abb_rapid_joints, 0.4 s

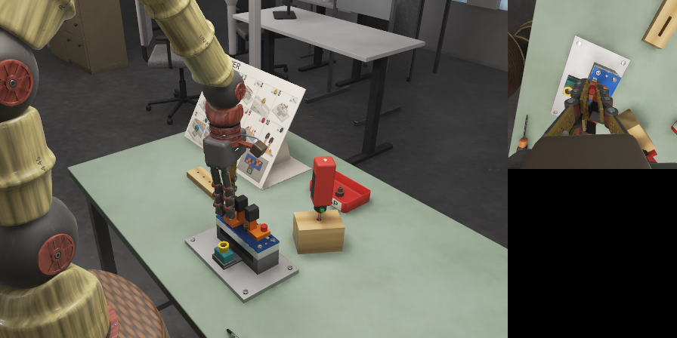R joints -13 1 37 106 0 36 -93, 473 106 119, -1 -1 -100, 95 30 -1, 13. Torso joints 255. Camera -100 -562 735, 60 61 -51, 71 -70 0
MoveAbsJ [-13.5,1.3,37.2,105.5,-0.4,36.2,-93.5], vmax, fine, tool0;
g_MoveTo 12.6;
Set_torso [255.5];

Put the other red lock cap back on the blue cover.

MoveAbsJ [-13.1,2.0,37.7,105.3,-0.6,35.3,-93.7], vmax, fine, tool0;
g_MoveTo 6.3;
